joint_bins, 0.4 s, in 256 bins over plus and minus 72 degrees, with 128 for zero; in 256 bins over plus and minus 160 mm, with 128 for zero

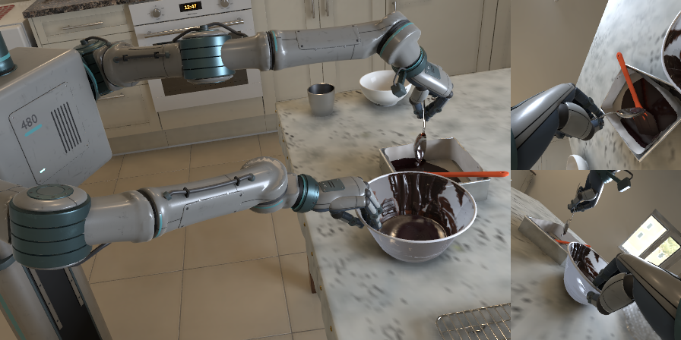R joints 89 10 71 78 19 36 -111, 645 164 85, 34 24 -91, 74 53 42, 0, tips 15 39 122, 21 53 120, 5 52 123, -13 56 119, -27 63 108. L joints 100 -9 -72 43 -143 63 150, 702 442 167, -28 33 -90, -91 -38 14, 0, tips 16 -45 121, 24 -54 121, 6 -50 123, -8 -29 67, -17 -30 60. Torso joints 741. Camera 835 -559 683, -41 74 -53, 90 41 -13

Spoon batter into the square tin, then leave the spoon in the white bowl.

128 128 128 128 128 128 128 0 128 128 128 128 128 128 128 128 128 128 128 128 128 128 128 144 128 147 146 149 117 101 0 128 128 127 128 128 128 128 128 128 128 128 127 128 127 127 128
